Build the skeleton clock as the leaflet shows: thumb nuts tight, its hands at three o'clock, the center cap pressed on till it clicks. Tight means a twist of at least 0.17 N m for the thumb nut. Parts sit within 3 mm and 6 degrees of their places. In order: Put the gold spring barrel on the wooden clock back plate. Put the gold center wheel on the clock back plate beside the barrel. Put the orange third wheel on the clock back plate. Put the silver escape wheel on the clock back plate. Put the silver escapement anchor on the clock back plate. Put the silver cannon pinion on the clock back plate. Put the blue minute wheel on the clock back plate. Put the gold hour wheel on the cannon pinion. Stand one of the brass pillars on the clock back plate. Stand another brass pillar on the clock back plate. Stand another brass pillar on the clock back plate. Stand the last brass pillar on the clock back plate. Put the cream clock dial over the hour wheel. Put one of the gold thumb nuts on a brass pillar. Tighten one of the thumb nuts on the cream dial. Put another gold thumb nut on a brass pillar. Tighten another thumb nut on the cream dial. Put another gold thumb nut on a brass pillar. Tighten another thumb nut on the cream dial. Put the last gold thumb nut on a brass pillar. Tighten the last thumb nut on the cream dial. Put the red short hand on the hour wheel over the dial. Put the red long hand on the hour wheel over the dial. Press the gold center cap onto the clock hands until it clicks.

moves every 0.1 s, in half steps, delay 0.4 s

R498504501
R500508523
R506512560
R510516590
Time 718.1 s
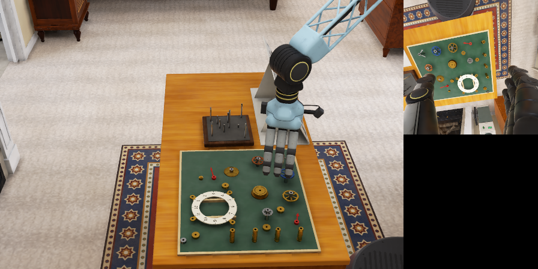C537 R551722522500600500479500402152t500408676i530590678m500590678r470590678e638591561

R510520599
R510522594
R512524593
R513522595
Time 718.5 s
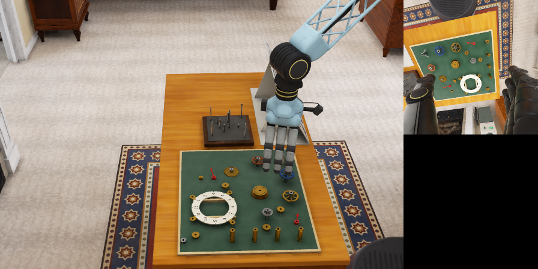C537 R553724532500600500479500402152t500408676i530590678m500590678r470590678e640590565

R513522595
R510522594
R512522593
R511516573
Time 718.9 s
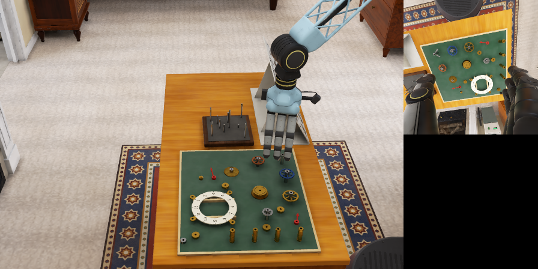C537 R555728553500600500479500402152t500408676i530590678m500590678r470590678e642589572

R506508536
hold
hold
hold
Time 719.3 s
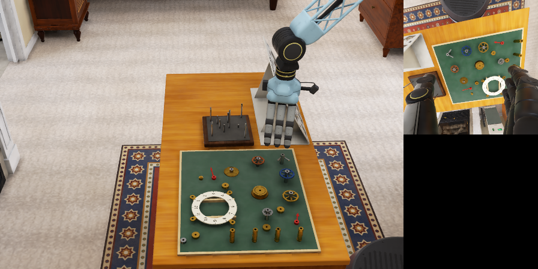C537 R558731570500600499479499402152t500408676i530590678m500590678r470590678e644589578

hold
hold
R496506500
R494506501
